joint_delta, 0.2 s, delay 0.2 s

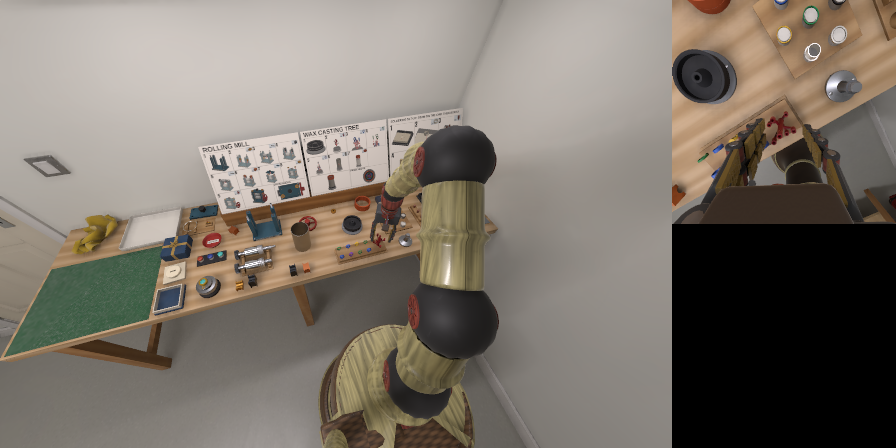R joints 21 16 29 98 0 36 10, 526 -193 86, 0 0 -100, -52 -85 0, 60. Torso joints 255. Camera 49 166 890, 59 -19 -79, -30 -95 0

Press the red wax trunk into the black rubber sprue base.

R500501500499500501500476
